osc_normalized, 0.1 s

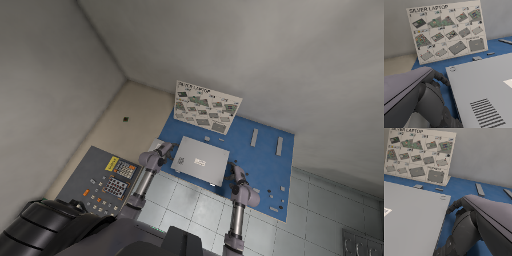R 330 -184 835, 1 45 -89, 99 -9 -3, 56, tips 16 -2 124, 25 94 126, 5 44 74, -11 40 66, -27 38 60. L 331 183 835, 1 -45 -89, -100 -8 3, 58, tips 16 3 124, 25 -95 126, 5 -44 74, -11 -40 66, -27 -38 59. Base. Head 19 69. Camera 213 18 1710, 34 12 -93, 32 -95 0

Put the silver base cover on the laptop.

[0.001, -0.009, -0.008, 0.000, 0.000, 0.000, -0.18, 0.000, 0.000, 0.000, 0.000, 0.000, 0.000, 0.000, 0.000, 0.000, 0.000, 0.000, 0.000, 0.000, 0.000, 0.000, 0.004, 0.005, -0.003, 0.000, 0.000, 0.000, -0.18, -0.011, 0.001, 0.005, 0.000, 0.000, 0.000, 0.000, 0.000, 0.000, 0.000, 0.000, 0.000, 0.000, 0.000, 0.000, 0.000, 0.000, 0.000, 0.000, 0.000]
